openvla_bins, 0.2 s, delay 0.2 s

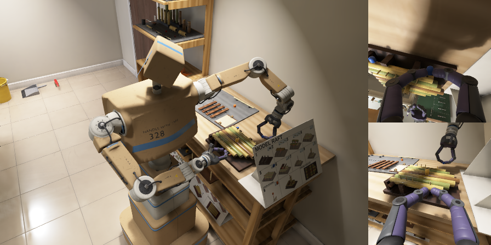R 204 149 1315, 67 -23 71, 73 42 -54, 3, tips 0 -10 146, 0 10 146. L 451 86 1448, -39 81 43, 69 57 -44, 7, tips 0 13 130, 0 -11 131. Base. Camera 1010, 1 -80 -60

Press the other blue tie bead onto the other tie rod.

128 128 128 128 128 128 6 128 128 128 128 128 128 123 134 129 129 138 138 0 128 128 128 128 128 128 128 128 128
